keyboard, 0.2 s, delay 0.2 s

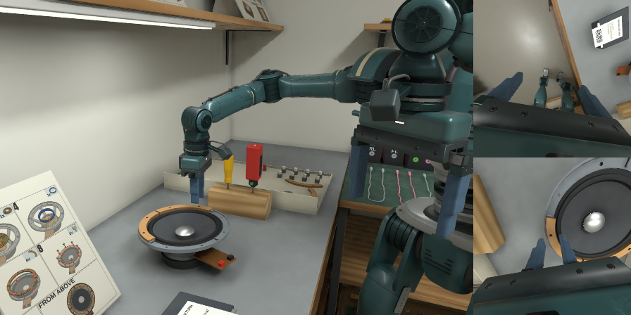R -97 397 904, -1 100 0, -23 0 -97, 28. L 201 188 412, 0 100 0, -55 0 83, 110. Base. Camera 524, 1 30 95, 100 -2 0

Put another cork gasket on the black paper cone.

R> a9 r6 w30 e8
